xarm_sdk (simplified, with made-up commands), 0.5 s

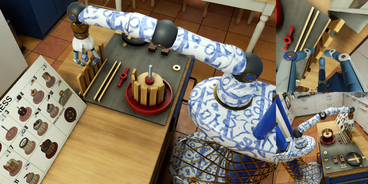R 696 88 141, 3 1 -100, 100 2 3, 26, tips 0 -32 146, 14 8 147, -13 7 147. Base. Camera 205 748 938, 22 -58 -79, -94 -35 0
arm.set_servo_cartesian([695.9, 88.1, 141.0, 178.3, -0.3, 91.0])
arm.set_gripper_position(155)
arm.move_thumb(0.0, -32.2, 146.3)
arm.move_index(13.8, 7.7, 146.8)
arm.move_middle(-12.8, 7.4, 146.7)
base.move(0.0, 0.0, 0.0)

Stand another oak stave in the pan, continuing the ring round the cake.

arm.set_servo_cartesian([696.1, 88.1, 141.2, 178.3, -0.3, 91.0])
arm.set_gripper_position(56)
arm.move_thumb(0.0, -24.8, 147.3)
arm.move_index(5.2, 2.8, 147.0)
arm.move_middle(-4.6, 2.2, 146.9)
base.move(0.1, 0.0, 0.0)
